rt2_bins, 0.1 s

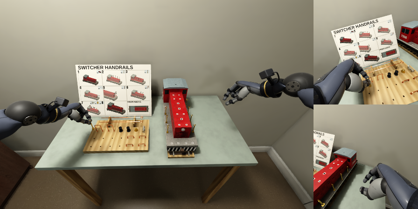R 580 -321 1013, 8 50 -86, 100 0 9, 4, tips 15 32 125, 16 60 125, 6 43 74, -10 40 66, -21 39 59. L 531 288 945, 7 -40 -91, -100 -9 -4, 0, tips 15 -41 124, 16 -55 126, 6 -44 66, -10 -41 59, -21 -41 54. Base. Camera 134 -2 1377, 76 -2 -65, -2 -100 0

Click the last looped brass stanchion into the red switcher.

0 128 128 128 128 128 128 243 128 128 128 128 128 128 128 128 128 128 128 128 128 128 128 130 119 132 128 128 128 255 128 128 128 128 128 128 128 128 128 128 128 128 128 128 128 128 128 128
